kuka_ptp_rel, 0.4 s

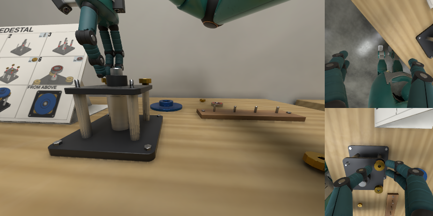R joints 113 63 -62 115 -74 100 -59, 425 -125 121, 0 0 -100, 76 -65 0, 28, tips 0 -23 146, 12 22 147, -12 22 146. L joints 120 72 -54 129 -58 102 1, 330 150 179, 0 0 -100, 0 -100 0, 126, tips 0 75 145, 12 -74 147, -12 -74 147. Torso joints 405. Base. Camera 170 -60 101, 74 -62 -26, -65 -76 0

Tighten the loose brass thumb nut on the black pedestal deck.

R: PTP_REL {A1 -2.02, A2 -0.59, A3 2.67, A4 0.39, A5 -0.92, A6 1.67, A7 -49.92}
R: GRIP(28.1)
